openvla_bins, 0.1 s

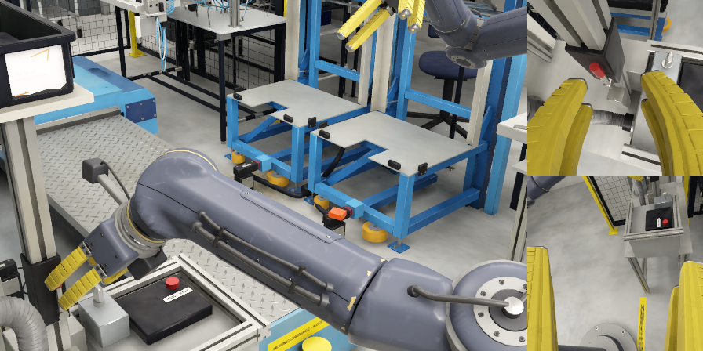R 192 -245 1091, -49 73 -48, -64 8 77, 110. L -237 136 823, -62 50 60, 53 -30 80, 51. Camera 1478, 1 -89 -45

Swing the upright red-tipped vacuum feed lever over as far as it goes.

128 128 128 128 128 128 255 127 128 127 128 128 128 115
